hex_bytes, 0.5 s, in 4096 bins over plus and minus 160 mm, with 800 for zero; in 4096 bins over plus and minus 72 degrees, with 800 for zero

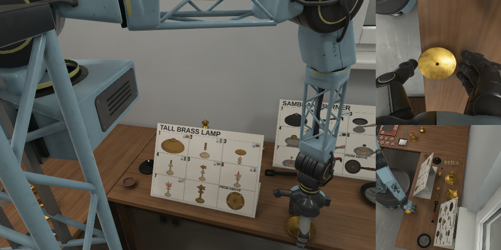R 327 785 624, 1 100 4, 33 -4 94, 102, tips 0 -63 176, 30 62 178, 0 62 178, -30 62 178. Camera 805, -4 50 86, 100 7 0

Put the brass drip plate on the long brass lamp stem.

7FE8027FA80080080064780084A8028007BC8008007BE8038007BE803
